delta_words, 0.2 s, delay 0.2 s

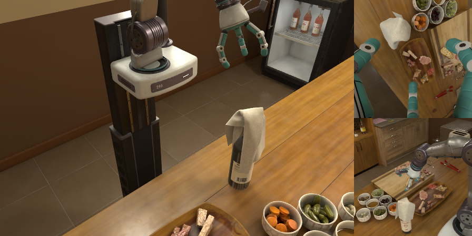R 170 312 676, 35 89 -29, -21 -23 -95, 93, tips 0 -54 123, 46 27 123, -46 27 123. Camera 779, -1 60 80, 100 1 0

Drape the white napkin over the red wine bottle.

done
